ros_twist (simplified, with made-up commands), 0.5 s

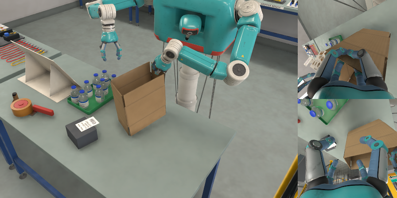R 430 -252 340, 14 14 -98, 0 99 14, 80, tips 0 -47 123, 46 0 123, 0 46 123, -47 0 123. L 316 -49 269, -26 -52 -81, -39 83 -41, 0, tips 0 6 122, 8 0 123, 0 -8 123, -8 0 122. Base. Camera 1311 533 969, -67 -42 -61, -54 84 1

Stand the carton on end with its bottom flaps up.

right_twist: {linear: {x: 0.000, y: 0.000, z: 0.000}, angular: {x: 0.00, y: 0.00, z: 0.00}}
right_gripper: {position: 0.080}
right_thumb: {thumb_x: 0.000, thumb_y: 0.000, thumb_z: 0.000}
right_index: {index_x: 0.000, index_y: 0.000, index_z: 0.000}
right_middle: {middle_x: 0.000, middle_y: 0.000, middle_z: 0.000}
right_ring: {ring_x: 0.000, ring_y: 0.000, ring_z: 0.000}
left_twist: {linear: {x: -0.003, y: -0.026, z: -0.030}, angular: {x: 0.00, y: 0.00, z: 0.22}}
left_gripper: {position: 0.000}
left_thumb: {thumb_x: 0.002, thumb_y: 0.001, thumb_z: 0.003}
left_index: {index_x: -0.001, index_y: 0.000, index_z: -0.002}
left_middle: {middle_x: 0.002, middle_y: -0.001, middle_z: 0.001}
left_ring: {ring_x: 0.000, ring_y: 0.000, ring_z: 0.000}
cmd_vel: {linear: {x: 0.000, y: 0.000}, angular: {z: 0.000}}
